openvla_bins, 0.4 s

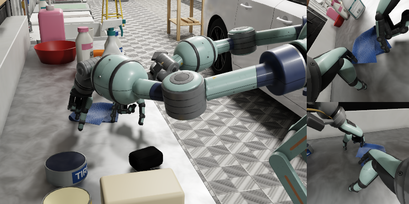R -84 57 1212, -13 97 -19, -95 -7 30, 54, tips 15 0 124, 15 94 125, 7 44 74, -10 40 66. L -234 60 1197, -23 94 24, 30 30 -91, 53, tips 15 0 124, 16 -92 125, 6 -44 74, -10 -40 66. Camera 1419, -1 -93 -37

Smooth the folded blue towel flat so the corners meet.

128 128 128 128 128 128 137 128 128 128 128 127 128 128 128 128 128 128 128 125 128 129 128 128 128 143 128 128 128 128 128 128 128 128 128 128 128 128
